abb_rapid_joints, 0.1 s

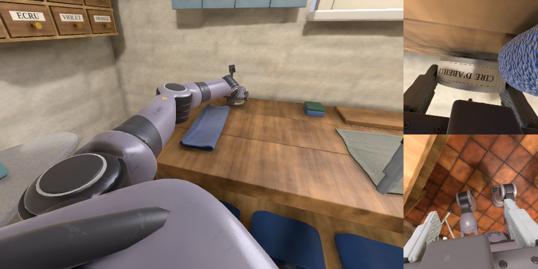R joints 122 -6 -93 66 -58 97 -106, 398 70 148, 0 0 -100, 0 -100 0, 94. L joints 92 57 -102 34 65 -28 -142, 620 747 38, 66 59 -47, -66 75 2, 89. Torso joints 239. Camera 100 81 327, 39 76 -52, 89 -45 0
T_ROB_R: MoveAbsJ [121.7,-6.2,-93.0,66.3,-58.5,96.7,-106.4], vmax, fine, tool0;
T_ROB_R: g_MoveTo 94.0;
T_ROB_L: MoveAbsJ [91.6,57.0,-102.1,33.5,65.2,-28.4,-141.9], vmax, fine, tool0;
T_ROB_L: g_MoveTo 89.2;
Set_torso [239.4];

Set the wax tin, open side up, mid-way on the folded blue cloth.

T_ROB_R: MoveAbsJ [121.7,-6.2,-93.0,66.4,-58.5,96.7,-106.3], vmax, fine, tool0;
T_ROB_L: MoveAbsJ [100.0,63.6,-107.3,48.0,56.5,-35.9,-131.7], vmax, fine, tool0;
T_ROB_L: g_MoveTo 84.7;
